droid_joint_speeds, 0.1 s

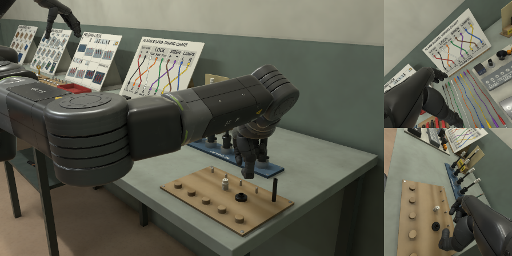R joints 104 92 -92 87 122 -73 -61, 420 -504 871, 1 0 -100, 61 79 0, 21, tips 16 21 106, 17 71 107, 6 44 73, -10 40 65, -21 40 59. L joints 114 71 -56 108 87 -104 35, 438 360 1105, 0 0 -100, -100 0 0, 96, tips 15 12 123, 21 -106 124, 4 -106 125, -13 -107 122, -28 -104 102. Torso joints 180. Base. Camera -113 -926 1197, 64 70 -32, 74 -68 0

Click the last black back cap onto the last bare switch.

[-0.26, 0.01, -0.17, 0.00, 0.13, 0.35, -0.26, 0.77, 0.000, 0.000, 0.000, 0.000, 0.000, 0.000, 0.000, 0.000, 0.000, 0.000, 0.000, 0.000, 0.000, 0.000, 0.000, 0.00, 0.00, 0.00, 0.00, 0.00, 0.00, 0.00, 0.00, 0.000, 0.000, 0.000, 0.000, 0.000, 0.000, 0.000, 0.000, 0.000, 0.000, 0.000, 0.000, 0.000, 0.000, 0.000, 0.000, 0.000, 0.000, 0.00]
